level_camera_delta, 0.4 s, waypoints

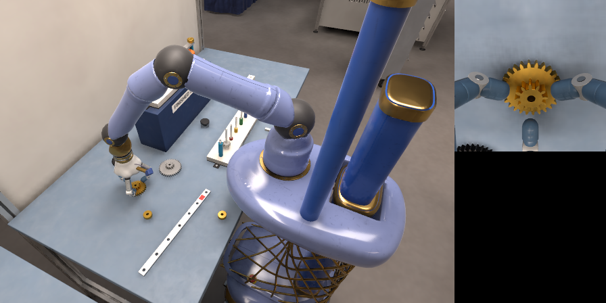R -339 800 613, 0 100 0, -81 0 -59, 46, tips 0 -31 133, 27 15 133, -27 15 133. Base. Camera 822, 0 71 70, 100 0 0

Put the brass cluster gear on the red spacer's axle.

R500511500500500500501t500500500i500499500m500500500 B500500500
